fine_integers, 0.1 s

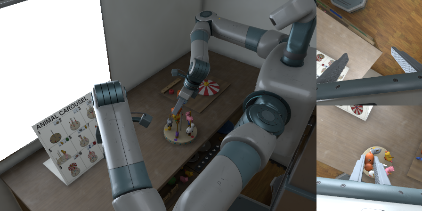R 463 -42 955, 35 4 -94, 13 -99 0, 25. L 383 482 1154, 0 0 -100, -55 83 0, 128. Base. Camera 19 877 1818, 39 -67 -63, -86 -50 -1
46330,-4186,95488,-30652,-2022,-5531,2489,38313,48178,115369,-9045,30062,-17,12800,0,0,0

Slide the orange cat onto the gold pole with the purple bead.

45135,-3813,91812,-30638,-2161,-5340,1636,38402,48148,115368,-9045,30064,-12,12800,6,5,-1
